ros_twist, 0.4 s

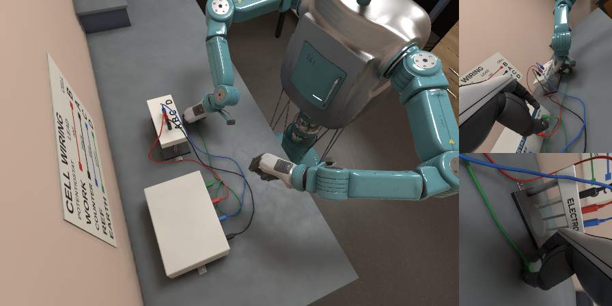R 555 -186 895, -11 -45 -88, 97 -23 0, 13, tips 15 27 124, 15 67 125, 7 44 74. L 547 185 1046, 15 -31 -94, -42 84 -34, 13, tips 15 -27 125, 15 -66 125, 7 -44 74. Base. Camera 832 374 1711, -33 -38 -87, -81 58 6

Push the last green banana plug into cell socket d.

right_twist: {linear: {x: 0.000, y: 0.000, z: 0.000}, angular: {x: 0.00, y: 0.00, z: 0.00}}
right_gripper: {position: 0.002}
right_thumb: {thumb_x: 0.000, thumb_y: 0.012, thumb_z: 0.000}
right_index: {index_x: 0.003, index_y: -0.017, index_z: 0.001}
right_middle: {middle_x: 0.000, middle_y: 0.000, middle_z: 0.000}
left_twist: {linear: {x: 0.000, y: 0.000, z: 0.000}, angular: {x: 0.00, y: 0.00, z: 0.00}}
left_gripper: {position: 0.013}
left_thumb: {thumb_x: 0.000, thumb_y: 0.000, thumb_z: 0.000}
left_index: {index_x: 0.000, index_y: 0.000, index_z: 0.000}
left_middle: {middle_x: 0.000, middle_y: 0.000, middle_z: 0.000}
cmd_vel: {linear: {x: 0.000, y: 0.000}, angular: {z: 0.000}}
